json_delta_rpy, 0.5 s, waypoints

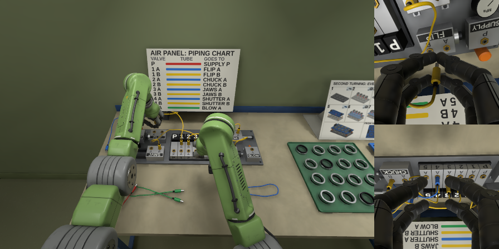R 521 -75 176, 42 0 -91, 0 100 0, 22, tips 19 -19 147, 18 19 146, -18 20 147, -18 -19 146. L 705 151 146, 25 -7 -97, 26 97 0, 0, tips 18 5 146, 18 -7 146, -18 -12 147, -18 11 147. Base. Head 0 46. Camera 115 0 741, 70 0 -72, 0 -100 0

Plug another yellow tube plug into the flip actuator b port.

{"right": {"position": {"x": 0.5, "y": -3.5, "z": 0.4}, "rotation": {"roll": 0.2, "pitch": -0.3, "yaw": 0.2}, "grip": 0.18, "thumb": {"thumb_x": 0.0, "thumb_y": 0.8, "thumb_z": -0.5}, "index": {"index_x": 0.0, "index_y": 0.3, "index_z": 0.1}, "middle": {"middle_x": 0.0, "middle_y": -0.3, "middle_z": -0.1}, "ring": {"ring_x": 0.0, "ring_y": 0.0, "ring_z": -0.2}}, "left": {"position": {"x": 0.7, "y": -1.4, "z": -1.3}, "rotation": {"roll": 0.0, "pitch": 0.0, "yaw": -0.1}, "thumb": {"thumb_x": 0.0, "thumb_y": -3.4, "thumb_z": -1.6}, "index": {"index_x": 0.0, "index_y": 5.0, "index_z": -2.5}, "middle": {"middle_x": 0.0, "middle_y": 7.4, "middle_z": -3.1}, "ring": {"ring_x": 0.0, "ring_y": -7.6, "ring_z": -3.1}}}
